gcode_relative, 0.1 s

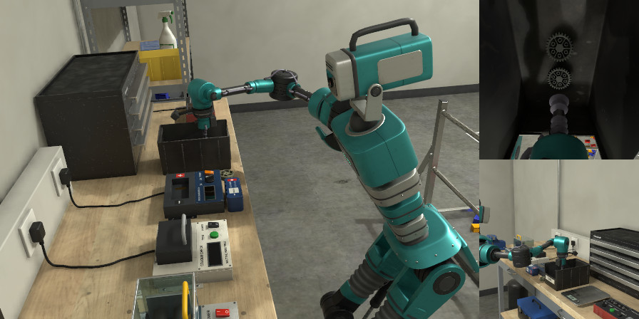R 474 -393 77, 1 0 -100, 24 -97 0, 40. Camera 464 1008 720, -7 -89 -46, -99 10 -5

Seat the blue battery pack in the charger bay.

G91 G1 X-2.1 Y9.2 Z21.0
